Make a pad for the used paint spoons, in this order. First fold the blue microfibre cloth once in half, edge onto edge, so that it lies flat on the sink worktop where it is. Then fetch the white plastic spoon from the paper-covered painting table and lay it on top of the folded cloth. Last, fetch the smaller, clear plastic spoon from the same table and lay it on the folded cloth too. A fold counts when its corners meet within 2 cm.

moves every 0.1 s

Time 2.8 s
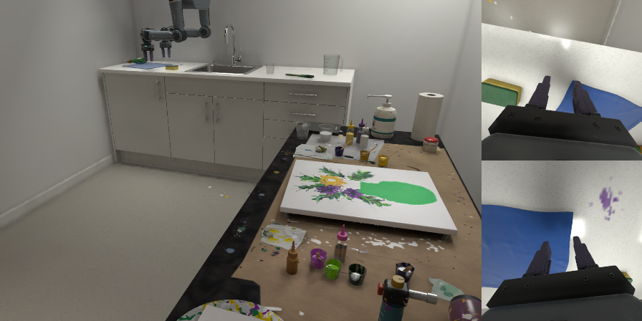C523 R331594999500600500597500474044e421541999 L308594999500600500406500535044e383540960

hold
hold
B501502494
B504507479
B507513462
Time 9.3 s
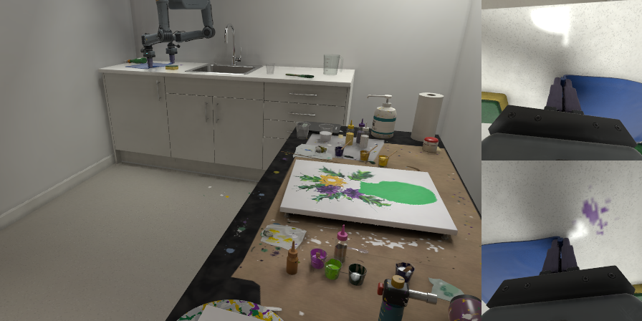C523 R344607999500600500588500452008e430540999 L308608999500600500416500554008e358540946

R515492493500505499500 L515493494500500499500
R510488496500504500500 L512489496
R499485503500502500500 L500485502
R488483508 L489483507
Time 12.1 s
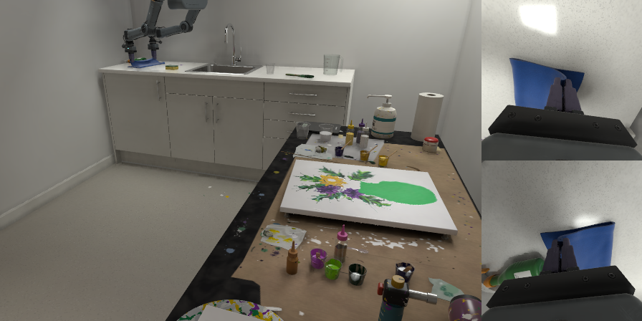C523 R296601999500600500586500449008e379529999 L261601999500600500414500551008e320530980

R489522508 L488522507
R494516504 L494516503
R497510503500500501522 L496510501500500501522
R498504502
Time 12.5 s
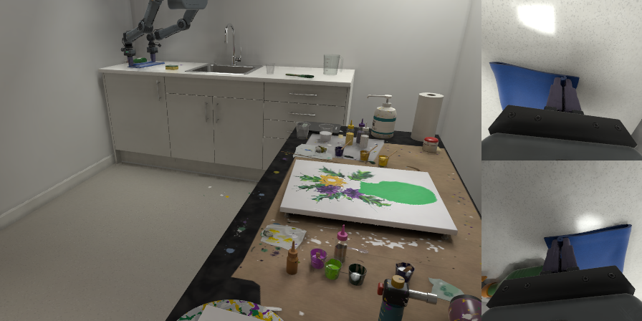C523 R292608999500600500586500449008e373525999 L257608999500600500414500551008e314526983

R499501501500501500540 L499501501500500500540
R499500500500500500540 L500500501501500500540
R498499500500500500536 L499499502501500500540
R499499501 L499499501
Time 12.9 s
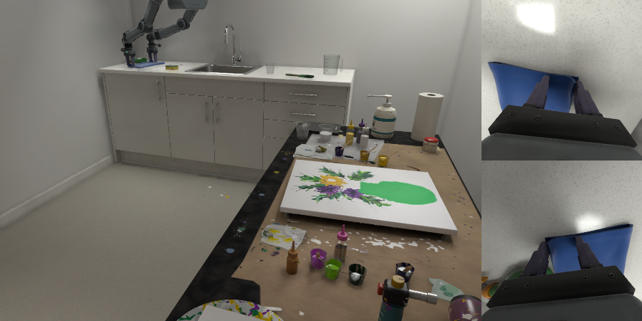C523 R291608999500600500586500448059e373524999 L257608999500600501414499551056e313526983

R498498501 L498497502
R498496502 L498496501
R497494502 L498494501
R498488501 L498488501
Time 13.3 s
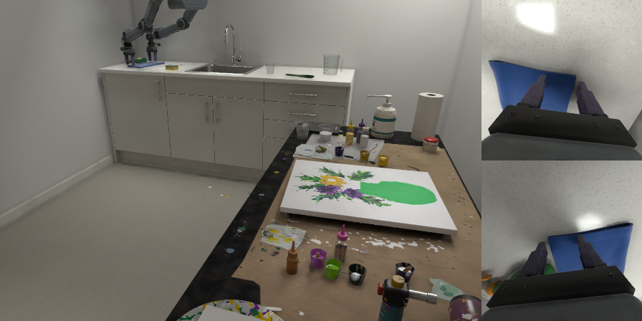C523 R290606999500600500586500448060e372523999 L256606999500600501414499551060e313526983

R499481500 L499482501
R502473499 L502473499
R505466497 L506465497
R511464493 L511463494
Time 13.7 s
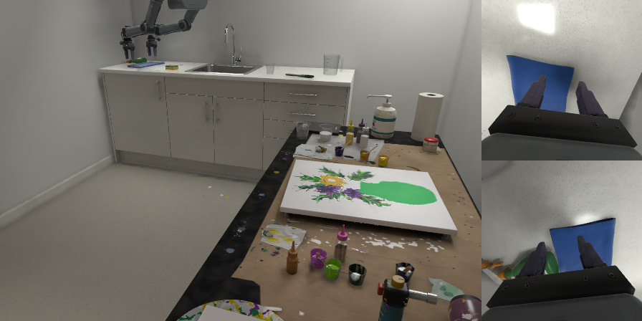C523 R292593999499600500585501448060e376527999 L257592999499600501414499551060e317528983

R515466491 L514466491
R512476493 L512477492
R506487495 L507487496
R503494498
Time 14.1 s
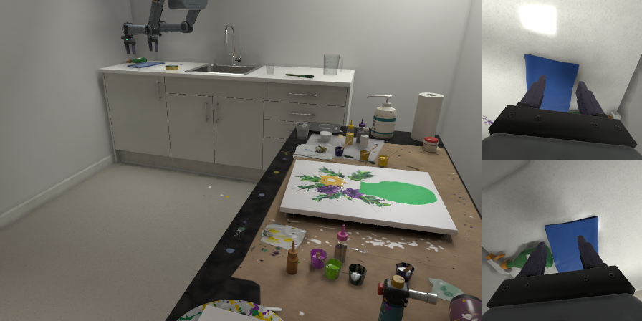C523 R296584999499600500586501448060e380530999 L261583999500600501414499551060e325531983

L501499499
hold
hold
hold
B500503503
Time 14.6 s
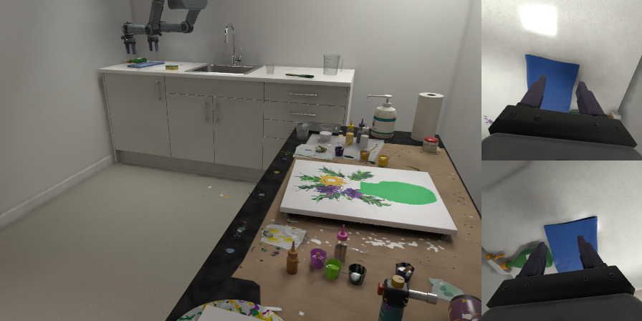C523 R296583999500600500585500448060e381531999 L261583999500600501414499551060e326531983

B499508507
B498514512
B497521516
B497527521
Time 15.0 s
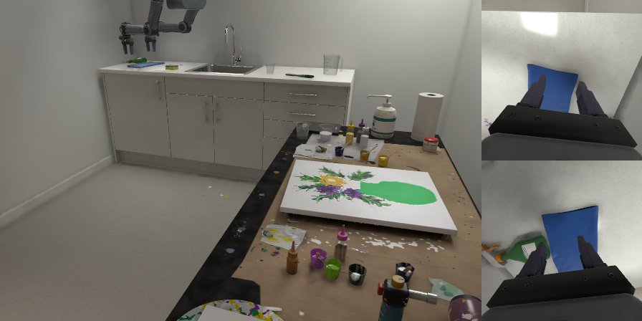C523 R291583999500600500587500451060e376531999 L258583999500600501412499548060e324531976

B496532525
B495537529
B494542534
B493546538
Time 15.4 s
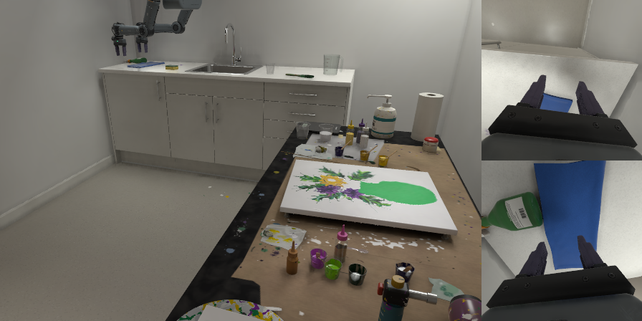C523 R276583999500600500591500459060e363531999 L249583999500600501408499540060e320531955

B493550541
B492554544
B491559547
B491562550
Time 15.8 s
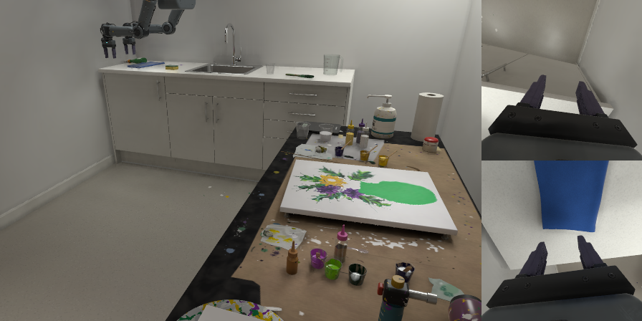C523 R259583999500600500596500472060e348530999 L241583964500600501404499527060e318531923

B490564552
B490566553
B489569555
B489570557
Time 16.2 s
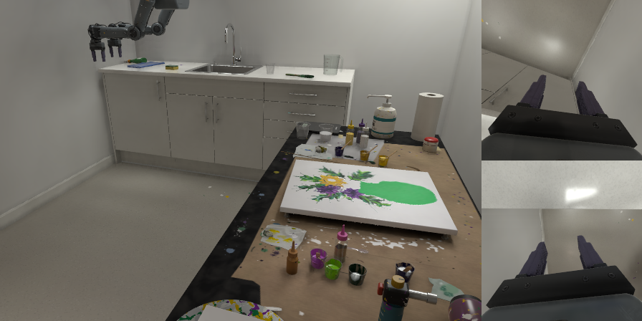C523 R244583984500600500599500488060e334531989 L238583912499600501401499511060e322531884

B488571558
B488571558
B489571557
B489571557
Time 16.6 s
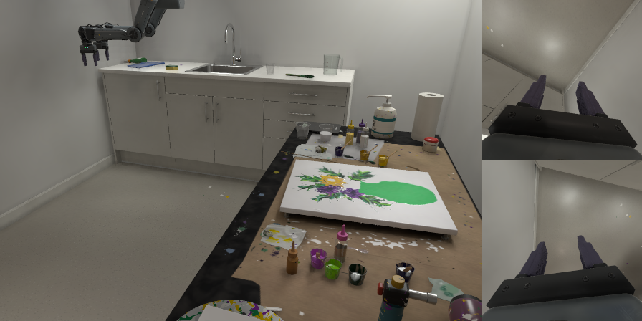C523 R239584927500600500600500506060e326530949 L246583855499600501400499493060e333531843

B489570556
B489568555
B490565553
B490563551
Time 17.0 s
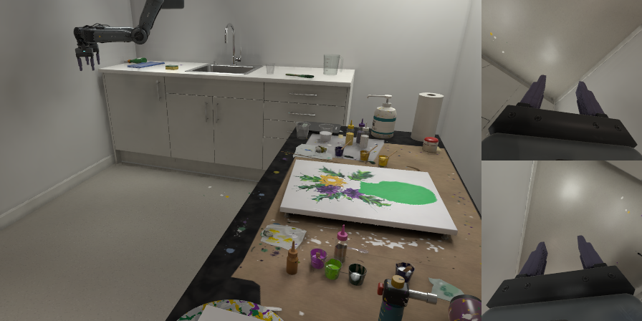C523 R243583873500600500597500523060e325530909 L262583803499600501403499476060e350531806

B491561549
B492557546
B492553543
B493549540
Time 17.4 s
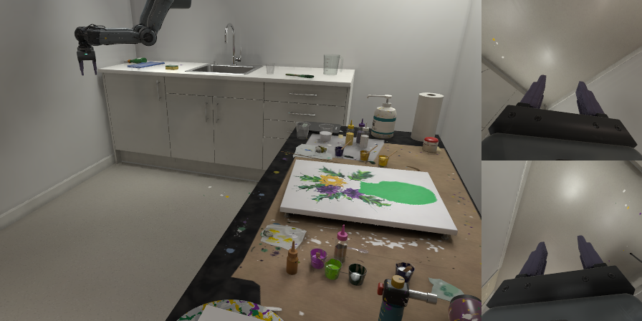C523 R254583828500600500593500536060e330530876 L283583762499600500407499463060e369531777

B494545536
B494540532
B495535528
B496530524
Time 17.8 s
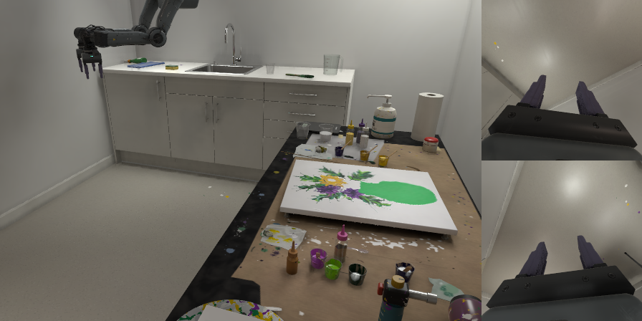C523 R265584798500600500589500546060e336530854 L301583736499600500412499453060e385531759

B497524519
B498518515
B499512510
B500506505
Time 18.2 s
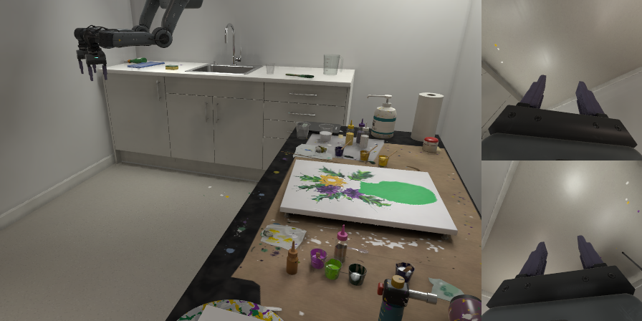C523 R272584784500600500587500550060e340531843 L310583723499600500414499449060e393531751

B501503502
B504503504
B509506509
B514511514
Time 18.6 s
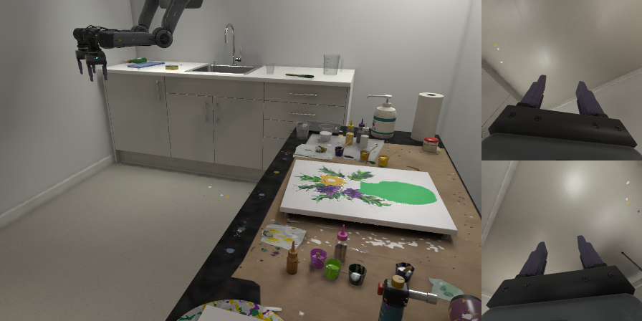C523 R271584781500600500586500551060e339531840 L311584720499600500415499448060e393531748

B519515518
B524518522
B528521526
B531524531
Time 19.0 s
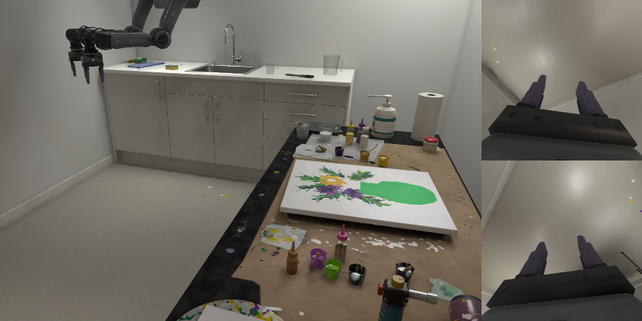C523 R269584760500600500582500557060e333531823 L313584702499600500418499442060e393531736

B535527535
B539530538
B542533541
B545536544
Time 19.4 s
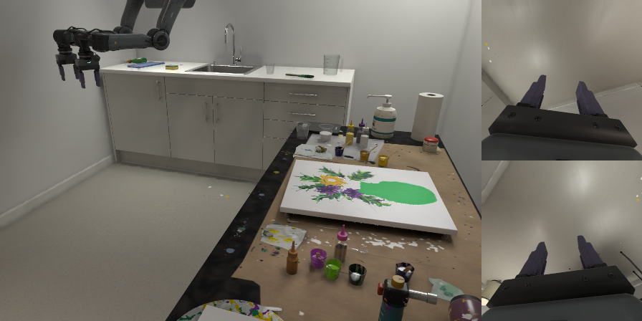C523 R269583724500600500575500566060e325531795 L319583672499600500426499433060e395531715

B548538547
B550539549
B552541551
B553543553
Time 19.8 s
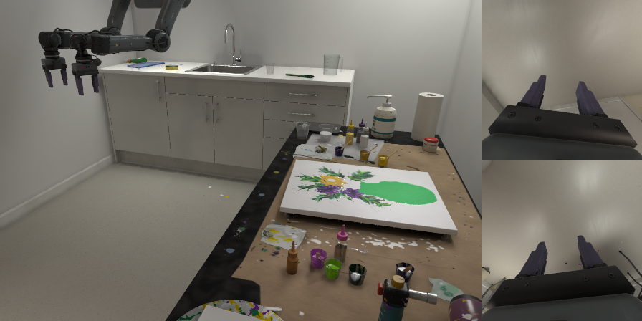C523 R276583678500600500565500576060e320531756 L333583633499600500436499423060e402531687

B555544555
B555545555
B556545555
B556545556
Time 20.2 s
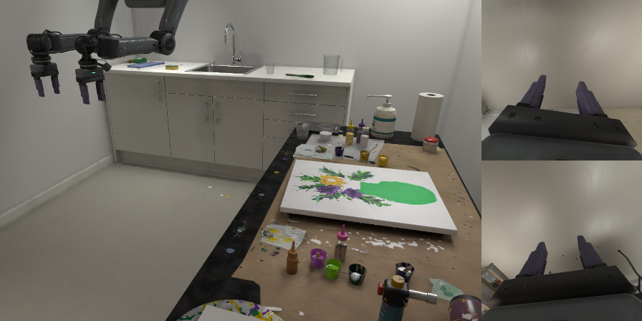C523 R291583627500600500551500586060e321530712 L355583593499600500450499413060e414531658

B556545556
B555545555
B555544554
B553542552
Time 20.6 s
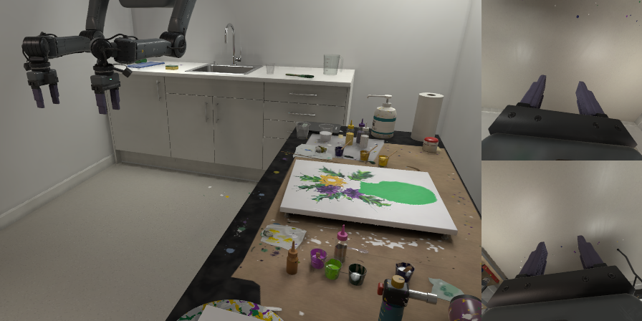C523 R315583580500600500535500594060e330530668 L384583557499600500466499406060e430531631

B551541551
B550539549
B548537547
B544535544
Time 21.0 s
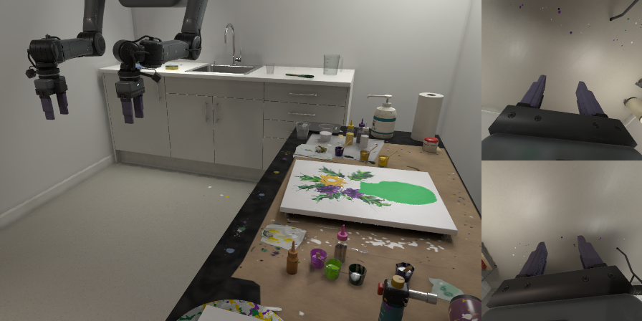C523 R343583542500600500520500598060e344531632 L414583530499600499481499402060e449531610

B541533540
B538530537
B535526534
B531523530
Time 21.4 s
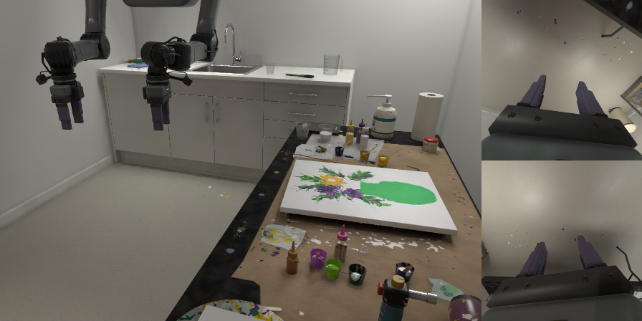C523 R368583516500600500509500600060e359530605 L440583512499600499492499400060e465531596

B527520526
B522517522
B518514517
B513510513
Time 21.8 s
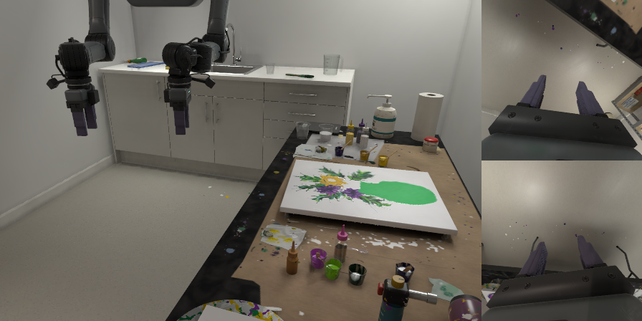C523 R384583502500600500502500600060e369531590 L457583503499600499499499400060e476531589

B509506508
B504503504
hold
hold
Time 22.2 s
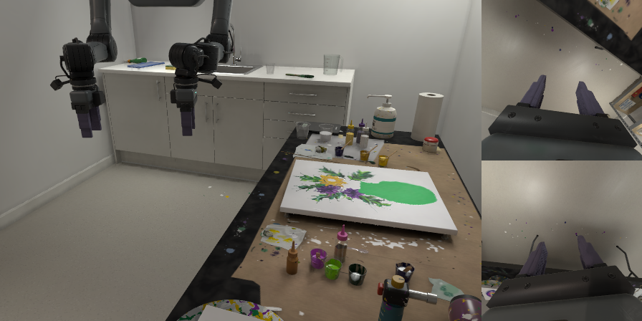C523 R388583499500600500500500600060e372531587 L460583501499600499501499400060e478531587

hold
hold
hold
hold
B502499502
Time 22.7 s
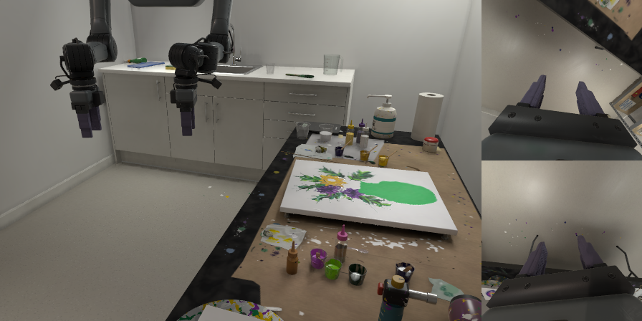C523 R388583499500600500500500600060e372531587 L460583501499600499501499400060e478531587

B507497506
B513494510
B518492515
B523489520
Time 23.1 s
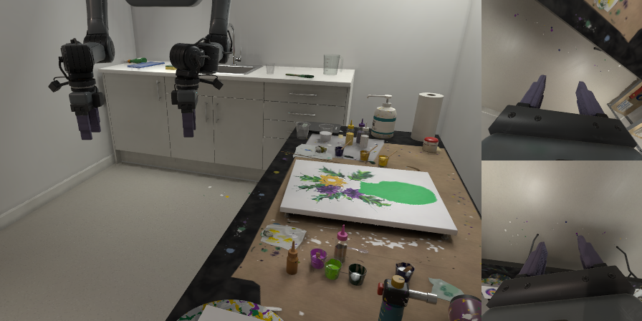C523 R390584493500600500497500600060e371531581 L462583498499600499504499400060e477531584

B529487525
B535485529
B539483532
B543481536
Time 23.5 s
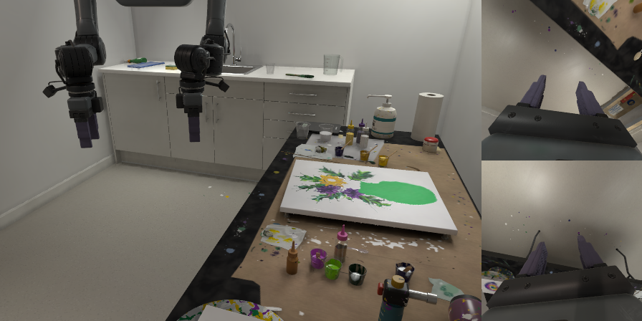C523 R396584476500600500489500599060e369531561 L467583486499600499512499401060e475531574

B548480540
B552479543
B555477546
B558475548
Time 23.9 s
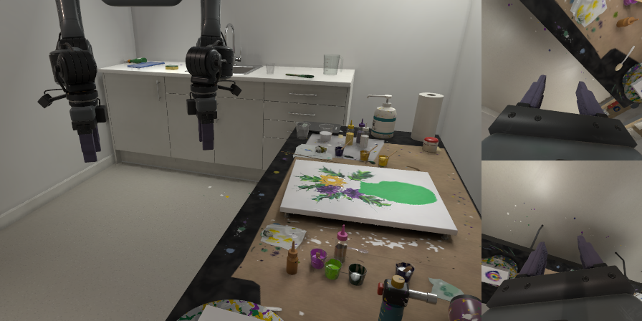C523 R408584450500600500476500597060e370531532 L477584470499600499525499403060e474531558

B560475550
B563474552
B565474554
B566473555
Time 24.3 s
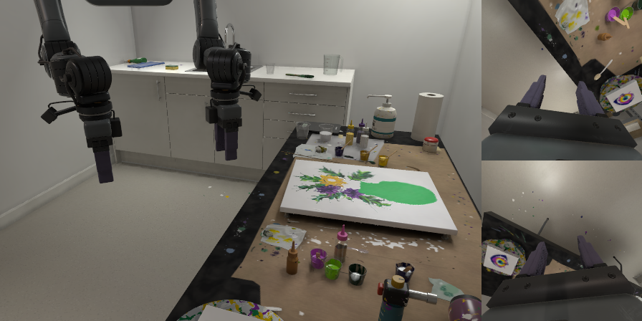C523 R427584422500600500461500592060e377531496 L492584453500600499540499409060e474531539

B566473555
B567473555
B567473555
B565473555
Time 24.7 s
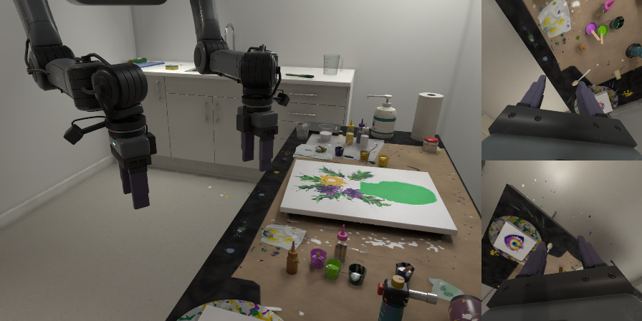C523 R452583395500600500446500584060e390531460 L511583437500600499555499417060e479531518

B564474554
B562474552
B560475550
B558476548
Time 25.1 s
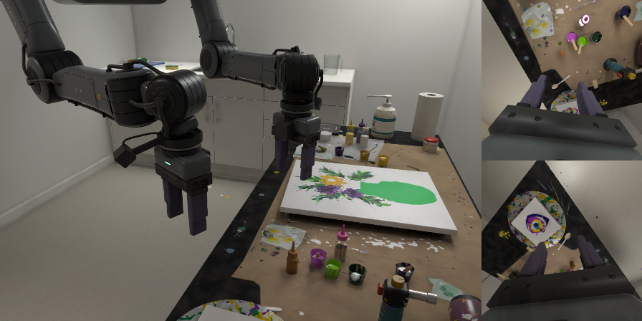C523 R479583375500600500433500574060e408530429 L531583425500600499568499427060e486531501

B555477545
B551478542
B546480539
B542482535
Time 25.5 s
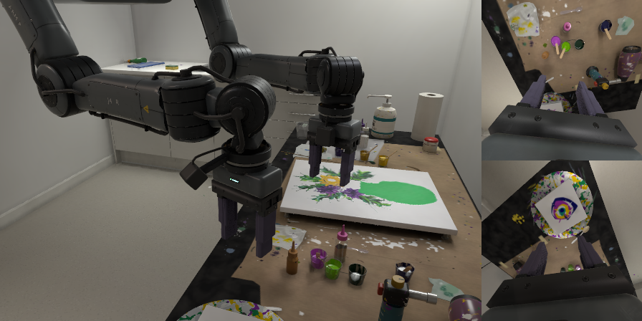C523 R504583361500600500424500565060e426530405 L548583418500600499577499436060e494531487

B538484531
B533486528
B527488524
B522490519
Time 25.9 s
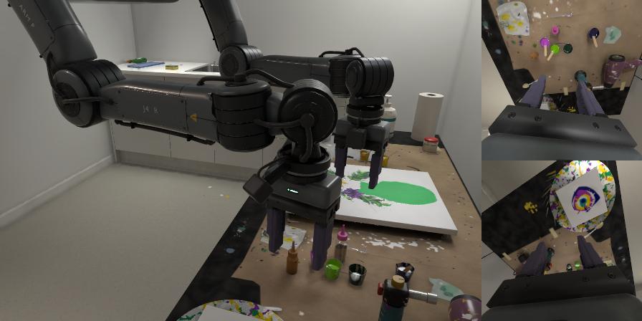C523 R522583354500600500418500558060e440530391 L561583415500600499582499443060e500531479

B517492514
B511495509
B505498504
hold
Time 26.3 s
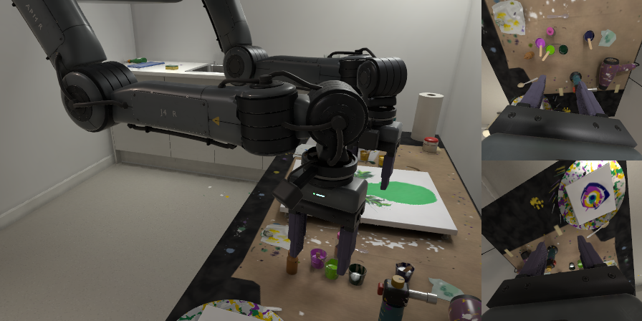C523 R528583352500600500416500555060e445531386 L565583414500600499584499446060e503531476

hold
hold
hold
R498503506500504500492 L501503505500493500492
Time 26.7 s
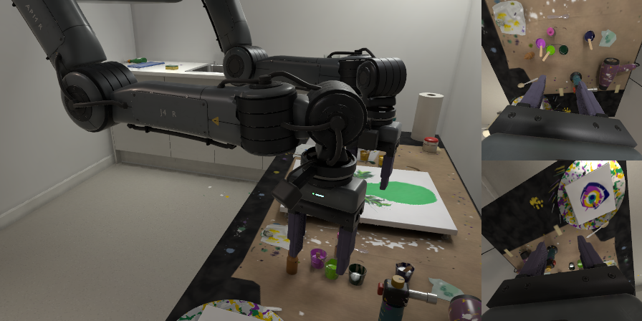C523 R528583352500600500417500555060e445531387 L565583414500600499584499446060e503531476

R496508513500508500475 L503508511500485500476
R493513522500512500500 L504512518500478500500
R492515526500516500470 L505515521500472500473
R491516528500517500500 L506516524500469500500
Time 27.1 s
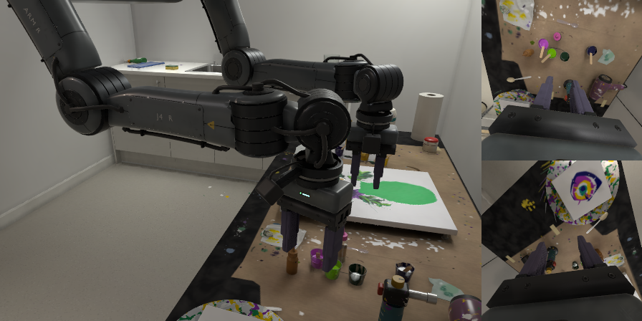C523 R525588360500600500428500569060e440533391 L567588421500600499597500475029e501534481

R491516528500517500500 L506516524500468500500
R491516528500517500500 L506516524500468500500
R492517528500517500500 L506517524500469500500
R491517528500517500500 L506516523500469500500
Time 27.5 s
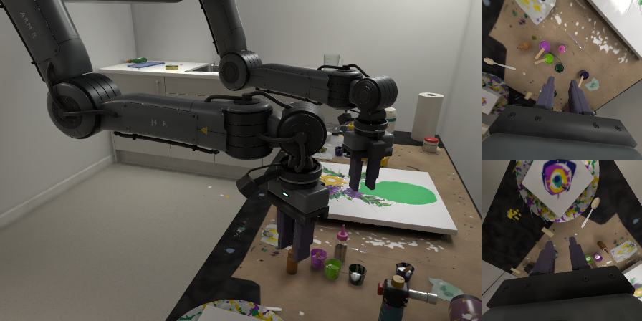C523 R521596373500600500448500586030e433536395 L569596431500600499597500524029e499536487

R491516528500517500500 L506516523500469500500
R491516528500517500500 L506516524500469500500
R492516528500517500500 L506516524500469500500
R492516528500517500500 L506516523501469500500
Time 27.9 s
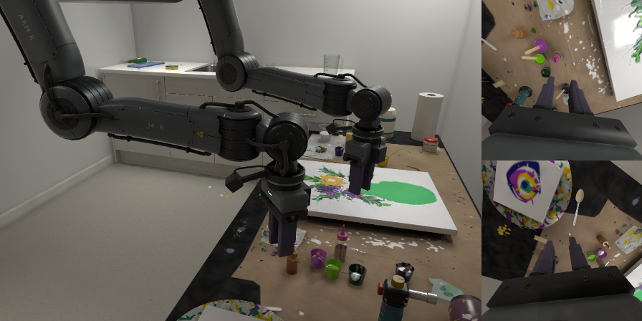C523 R517603385500600499473501596030e428538399 L572603442500600500575500566029e497537491

R491516528500517500500 L506516522500469500500
R493513523500514500500 L505513520500474500500
R494511518501511500500 L503510515500480500500
R497507512500508500500 L503507510500486500500
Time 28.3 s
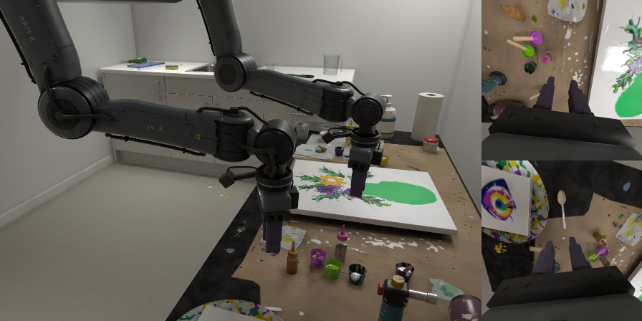C523 R514609396500600500495500600030e426539403 L574609450500600500543500590029e496538493

R497504508500505500500 L502504506500491500500
R498502504 L501502503
hold
R501500500500500500500
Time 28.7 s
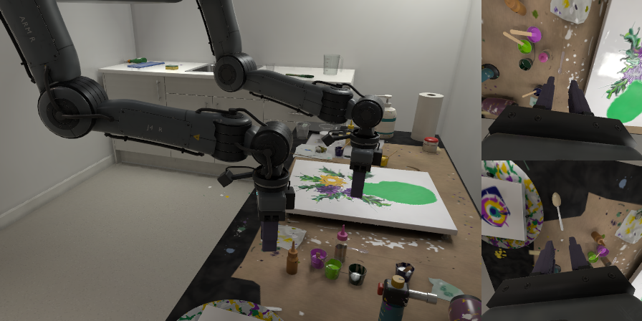C523 R513610398500600500499500600030e425539404 L575610452500600500535500594029e496538493

hold
L500500500500499500500
R500504500e500504501 L500504500e500504501
R500512500e500512501 L500511500e500512501
